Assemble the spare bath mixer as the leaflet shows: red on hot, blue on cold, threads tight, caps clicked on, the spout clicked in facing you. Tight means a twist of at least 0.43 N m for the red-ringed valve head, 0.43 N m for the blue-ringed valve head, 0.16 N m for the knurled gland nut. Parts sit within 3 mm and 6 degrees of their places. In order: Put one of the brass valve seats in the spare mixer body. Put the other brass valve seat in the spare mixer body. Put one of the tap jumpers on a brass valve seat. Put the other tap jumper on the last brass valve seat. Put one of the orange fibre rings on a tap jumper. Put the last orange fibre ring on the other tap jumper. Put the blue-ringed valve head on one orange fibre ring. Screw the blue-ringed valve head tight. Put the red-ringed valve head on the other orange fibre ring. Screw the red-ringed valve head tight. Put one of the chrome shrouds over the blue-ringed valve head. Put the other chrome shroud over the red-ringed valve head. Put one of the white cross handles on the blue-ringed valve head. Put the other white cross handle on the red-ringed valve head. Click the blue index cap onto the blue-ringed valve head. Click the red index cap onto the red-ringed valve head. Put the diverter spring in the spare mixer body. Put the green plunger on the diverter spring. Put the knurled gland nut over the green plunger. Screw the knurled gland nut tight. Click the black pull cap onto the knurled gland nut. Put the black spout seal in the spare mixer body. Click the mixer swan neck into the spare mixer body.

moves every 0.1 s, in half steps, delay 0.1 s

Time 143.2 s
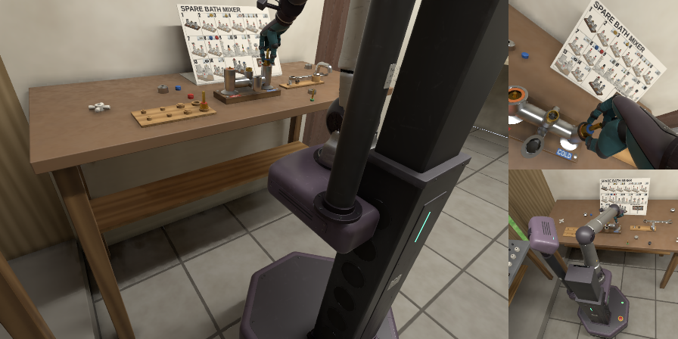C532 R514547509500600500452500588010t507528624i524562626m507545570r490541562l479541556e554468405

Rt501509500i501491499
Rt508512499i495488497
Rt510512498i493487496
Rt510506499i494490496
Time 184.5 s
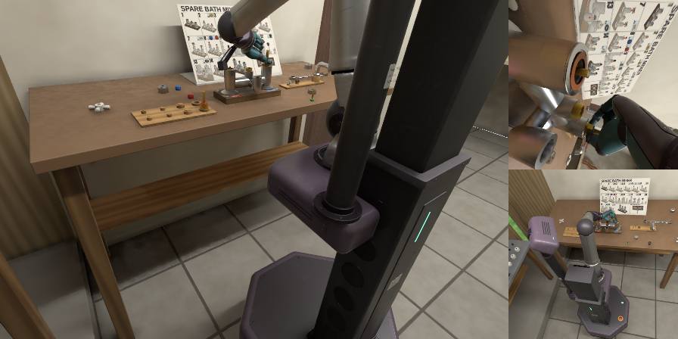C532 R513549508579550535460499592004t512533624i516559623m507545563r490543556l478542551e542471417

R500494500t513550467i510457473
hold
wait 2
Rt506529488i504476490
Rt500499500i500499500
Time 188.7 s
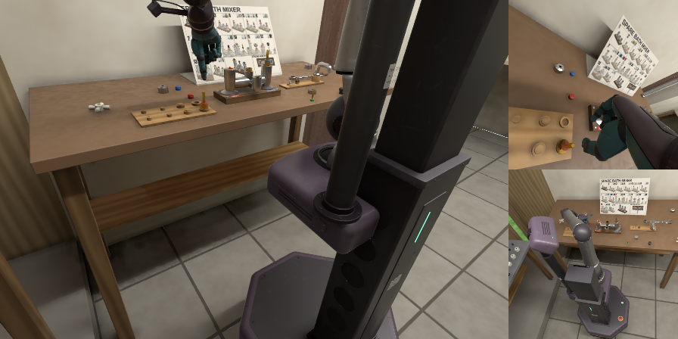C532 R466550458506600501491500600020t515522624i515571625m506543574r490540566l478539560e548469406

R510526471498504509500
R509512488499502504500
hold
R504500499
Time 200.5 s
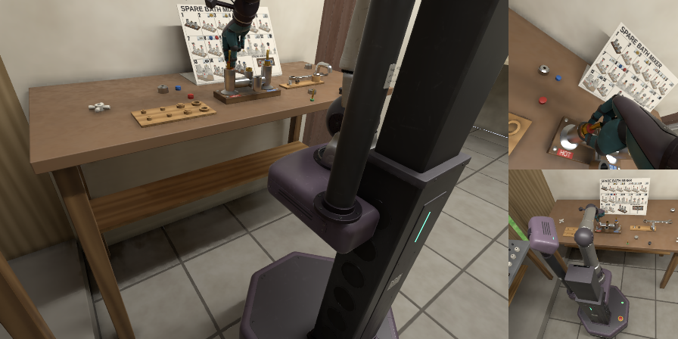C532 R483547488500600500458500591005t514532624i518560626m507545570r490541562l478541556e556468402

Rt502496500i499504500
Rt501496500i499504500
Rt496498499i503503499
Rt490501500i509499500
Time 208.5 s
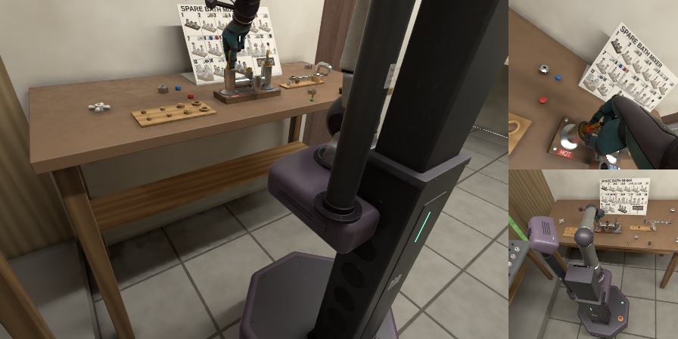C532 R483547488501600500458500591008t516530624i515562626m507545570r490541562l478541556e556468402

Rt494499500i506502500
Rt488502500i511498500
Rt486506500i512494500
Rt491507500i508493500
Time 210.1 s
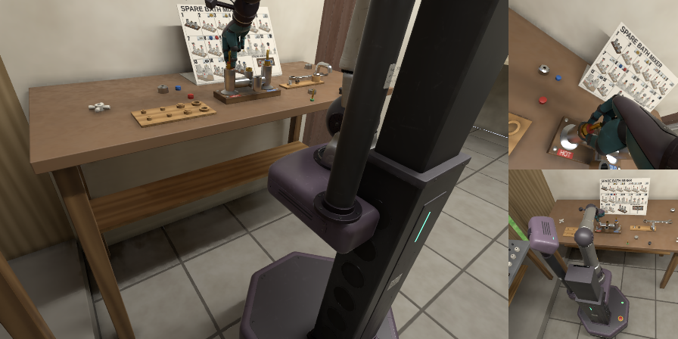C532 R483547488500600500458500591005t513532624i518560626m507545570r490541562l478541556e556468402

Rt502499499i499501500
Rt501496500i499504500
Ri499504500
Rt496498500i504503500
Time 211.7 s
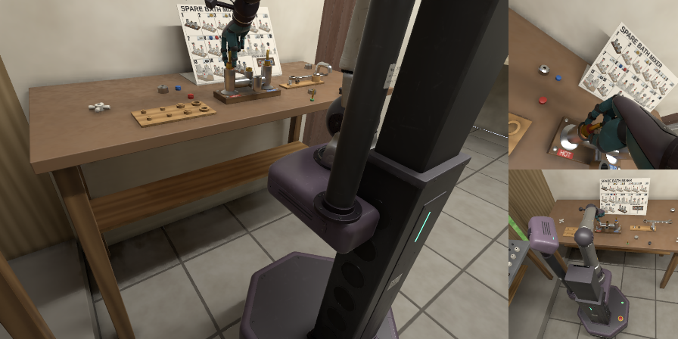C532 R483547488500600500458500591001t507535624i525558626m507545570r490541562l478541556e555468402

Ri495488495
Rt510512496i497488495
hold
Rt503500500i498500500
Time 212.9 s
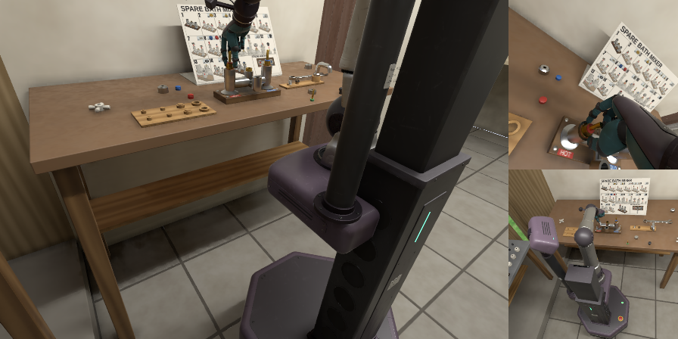C532 R483547488501600500458500591006t503531624i528560625m507545570r490541562l478541556e555468402

Rt508512498i494488497
Rt510511498i493487496
Rt510506499i495490497
Rt510506499i495490496
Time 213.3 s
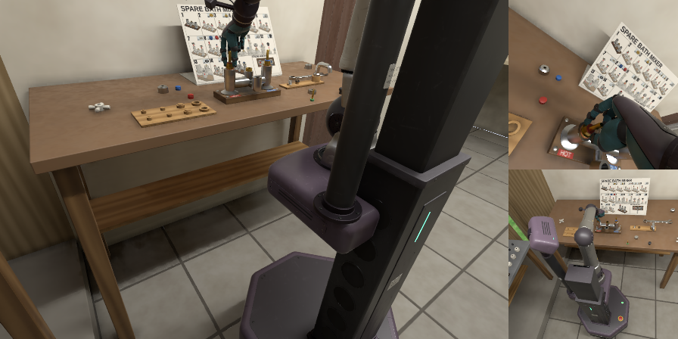C532 R483547488500600500458500591000t504538623i527556625m507545570r490541562l478541556e555468402

Rt510507498i494490496
Rt510508497
Rt511509497i495489495
Rt511510496i496489495
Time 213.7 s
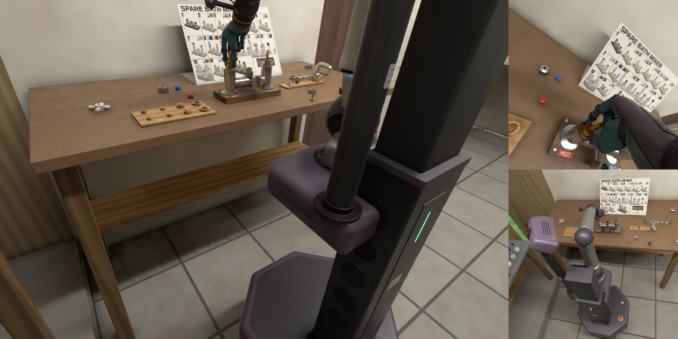C532 R483547488500600500458500591002t508535624i523559626m507545570r490541562l478541556e555468402

Ri496488495
Rt509512496
hold
Rt503499500i498502500
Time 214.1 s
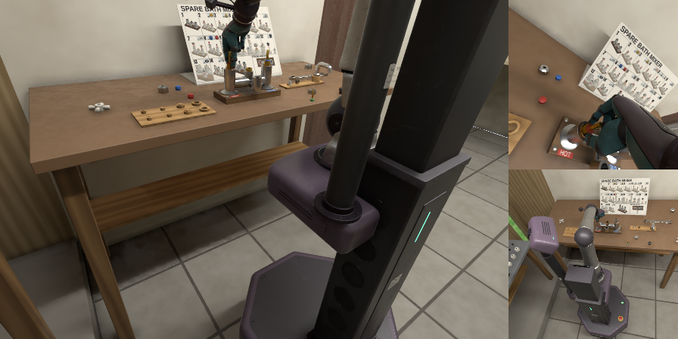C532 R483547488501600500458500591005t514531624i517560625m507545570r490541562l478541556e556468402

Rt502496500i498505500
Rt501496500i499504500
Rt495498500i504502500
Rt489502500i510498500
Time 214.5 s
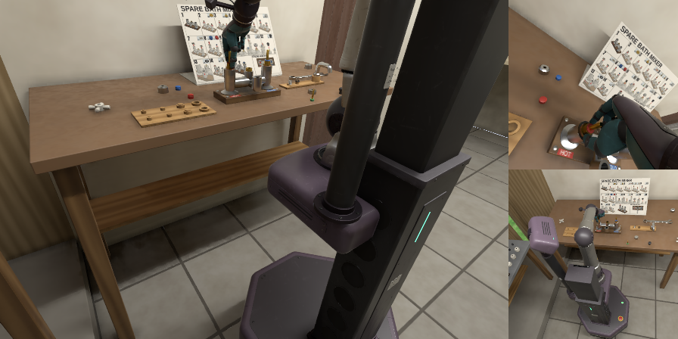C532 R483547488501600500458500591010t516528624i515564625m507545570r490541562l478541556e556468402

Rt487505500i513495500
Rt490507499i509493499
Rt498508499i502492499
Rt506511499i496489498
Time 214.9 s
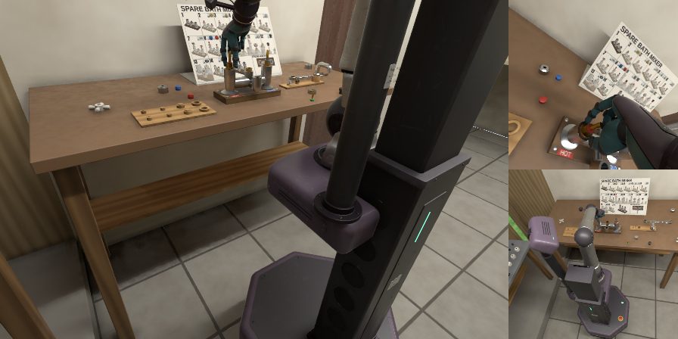C532 R483547488501600500458500591005t503532624i528560625m507545570r490541562l478541556e555468402

Rt510512498i493487496
Rt510507499i494490496
Rt510506499
Ri495490496
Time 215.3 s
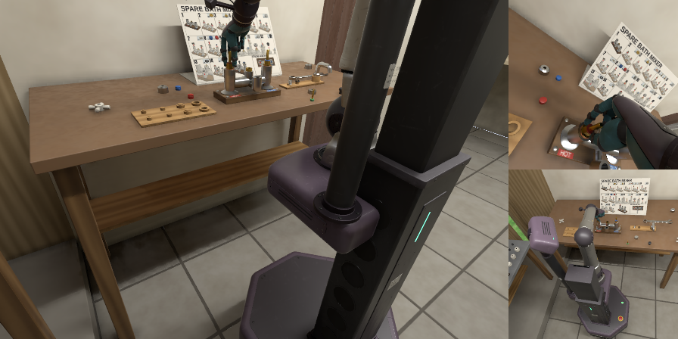C532 R483547488500600500458500591000t505537624i526557626m507545570r490541562l478541556e555468402

Rt510508498
Rt510509497i494489496
Rt511510496i495488495
Ri495488495
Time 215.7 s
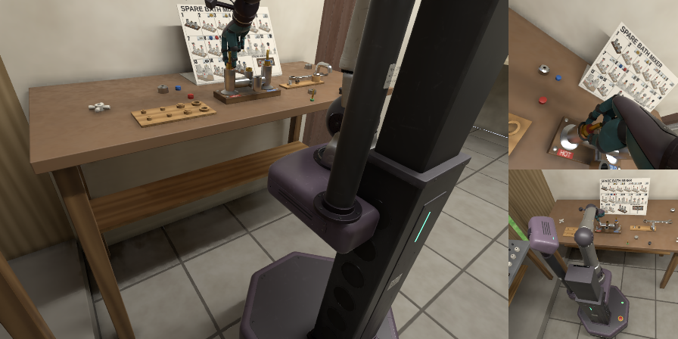C532 R483547488500600500458500591002t508534624i523559626m507545570r490541562l478541556e555468402

Rt509512495
hold
Rt503500500i499500500
Rt502497500i499504500
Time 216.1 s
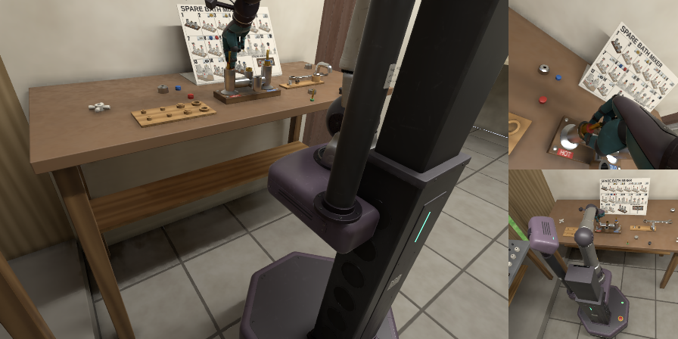C532 R483547488501600500458500591006t515531624i516560626m507545570r490541562l478541556e555468402

Rt501496500i499504500
Rt497497499i502503499
R502496500t491500500i508500500
Rt487504500i512496500
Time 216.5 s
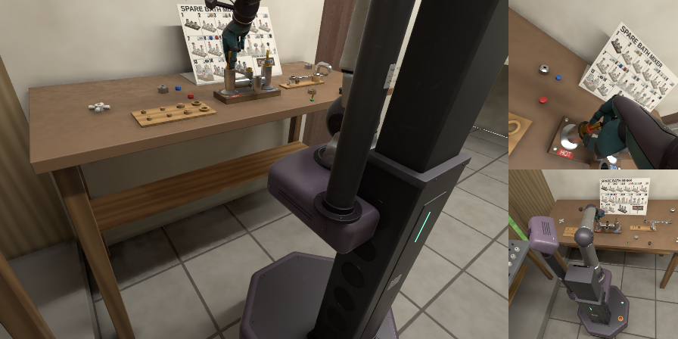C532 R483547488501600500458500591011t516528624i516564625m507545570r490541562l478541556e556468402

Rt488507500i512494500
Rt494508499i505493499
Rt503510499i498490498
Rt509512498i494487496
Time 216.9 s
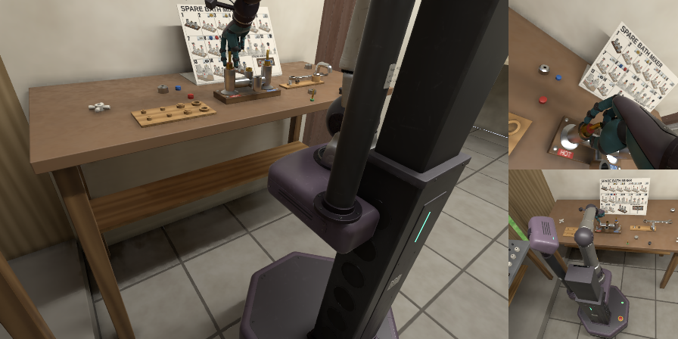C532 R483547488501600500458500591003t502533624i529559625m507545570r490541562l478541556e555468402

Rt511508500i494489497
hold
Rt510506499i494490496
Rt510507498
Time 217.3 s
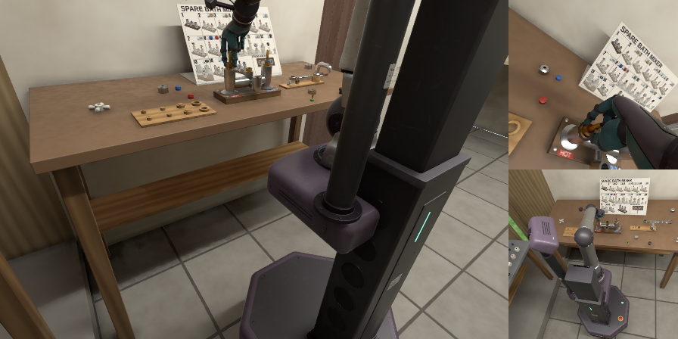C532 R483547488500600500458500591000t506537624i527557626m507545570r490541562l478541556e555468402

Rt510508497i494489495
Rt511509496i495489495
Ri495488495
Rt510512496i496488495
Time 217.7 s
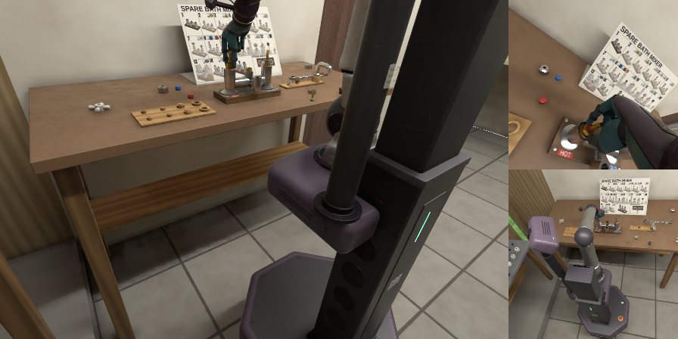C532 R483547488500600500458500591003t509534624i522559626m507545570r490541562l478541556e555468402

hold
Rt504500500i497500500
Rt503498500i499502500
Rt502496499i499504499
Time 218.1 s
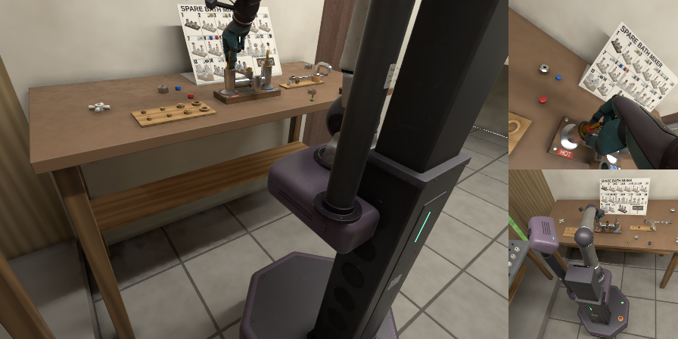C532 R483547488501600500458500591007t515531624i516561626m507545570r490541562l478541556e556468402

Rt500497499i501503499
Rt494499500i506501500
Rt488502500i511498500
Rt486506500i512494500
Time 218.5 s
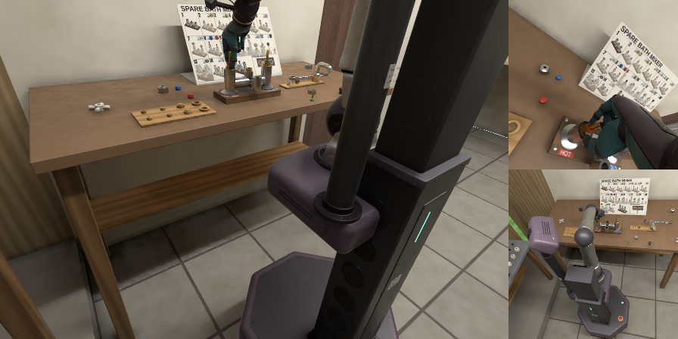C532 R483547488501600500458500591011t515528624i517564625m507545570r490541562l478541556e555468402

Rt491507500i508493500
Rt500509499i501491499
Rt507511498i495488497
Rt510512498i493487496
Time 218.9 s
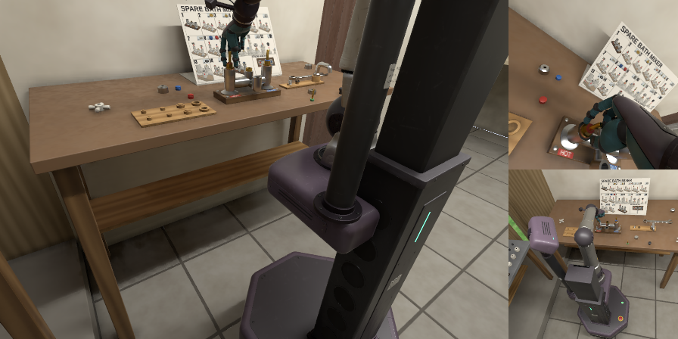C532 R483547488501600500458500591001t502535624i529558625m507545570r490541562l478541556e555468402

Rt510506500i494490497
Rt510506499
Rt510507498i494490495
Rt510508497
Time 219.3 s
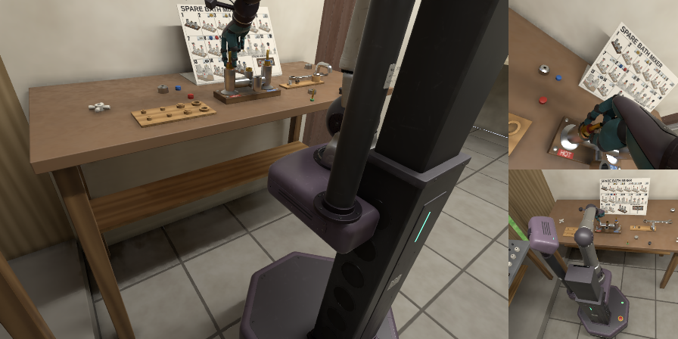C532 R483547488500600500458500591000t506536624i526557626m507545570r490541562l478541556e555468402

Rt510509497i494489495
Rt510510496i495488495
Rt510511496i496488495
Ri498487495
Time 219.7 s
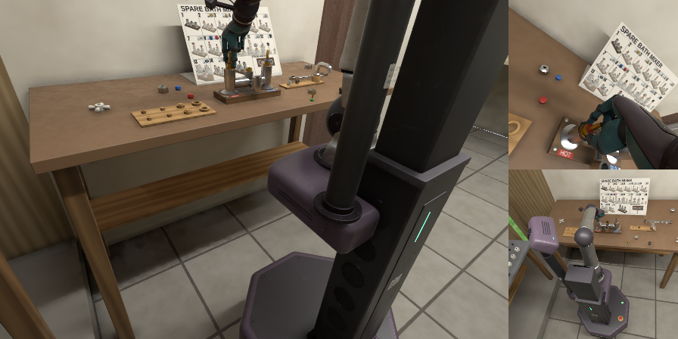C532 R483547488500600500458500591004t510533624i520560626m507545570r490541562l478541556e555468402

Rt507513496i499487496
Rt503499500i498501500
Rt502496500i499504500
Ri500504499
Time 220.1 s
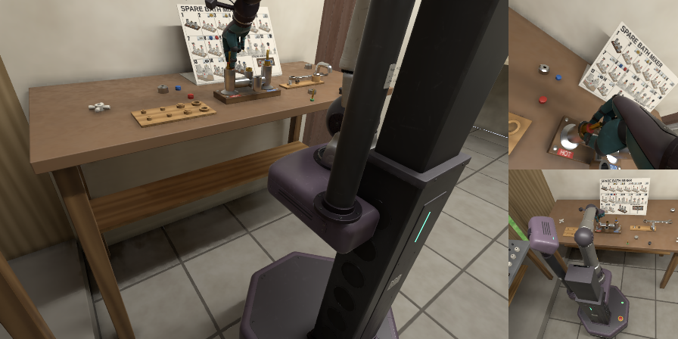C532 R483547488501600500458500591006t515531624i515561626m507545570r490541562l478541556e555468402

Rt496498499i504503499
Rt490501500i509500500
Rt486505499i512496500
Rt488506500i510494500
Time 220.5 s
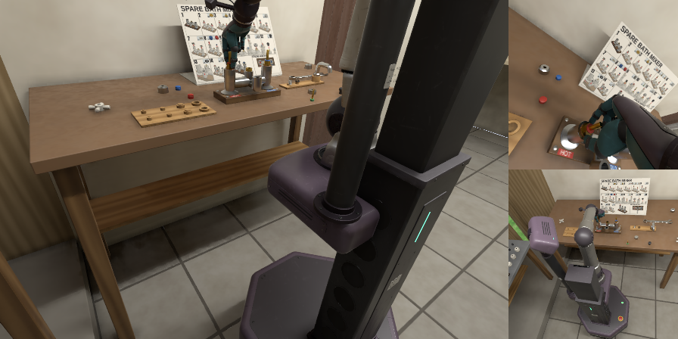C532 R483547488501600500458500591011t512528624i520564625m507545570r490541562l478541556e555468402

Rt496508499i504492499
Rt505510499i497489498
Rt510512499i494487497
Rt511507499i494489497
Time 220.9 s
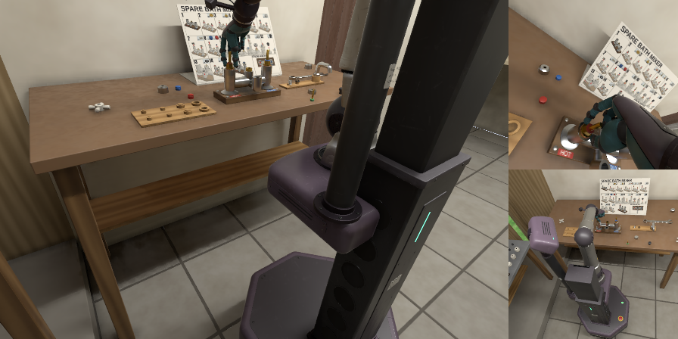C532 R483547488500600500458500591000t503537623i529557625m507545570r490541562l478541556e555468402

hold
Ri494490496
Rt510507498
Rt510508497i494490495
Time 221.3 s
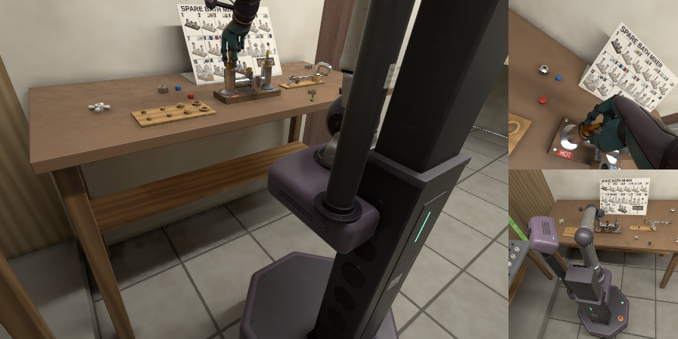C532 R483547488500600500458500591000t506536624i526557626m507545570r490541562l478541556e555468402

Rt511510497i495489495
Rt510511496i495488495
Rt509512496
Rt508513495
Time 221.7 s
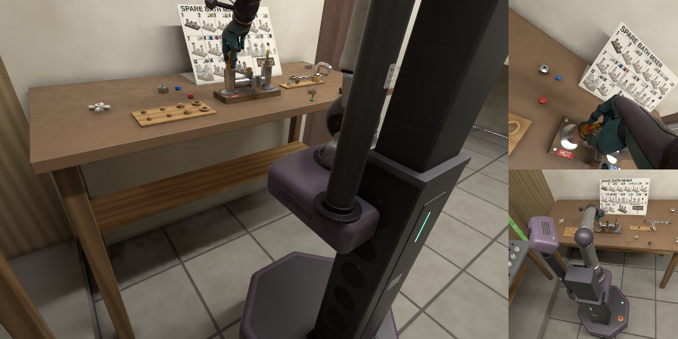C532 R483547488500600500458500591004t511533624i519560626m507545570r490541562l478541556e555468402

Rt504500500i498500500
Rt503497500i498503500
Rt502496500i498504500
Rt498497499i501503499
